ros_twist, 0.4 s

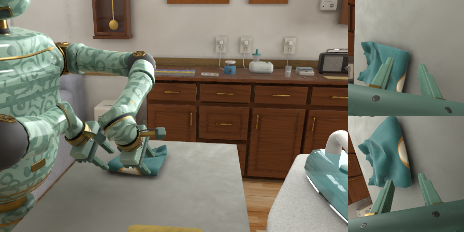R 351 74 67, 25 59 -77, 6 -80 -59, 45. L 481 85 69, 10 61 -78, 8 -79 -61, 44. Base. Camera 823 -674 487, -31 90 -31, 95 33 0

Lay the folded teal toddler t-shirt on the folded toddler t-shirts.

right_twist: {linear: {x: -0.003, y: 0.035, z: -0.048}, angular: {x: 0.24, y: -0.03, z: 0.02}}
right_gripper: {position: 0.045}
left_twist: {linear: {x: -0.013, y: 0.043, z: -0.046}, angular: {x: 0.22, y: -0.02, z: 0.01}}
left_gripper: {position: 0.044}
cmd_vel: {linear: {x: 0.000, y: 0.000}, angular: {z: 0.000}}
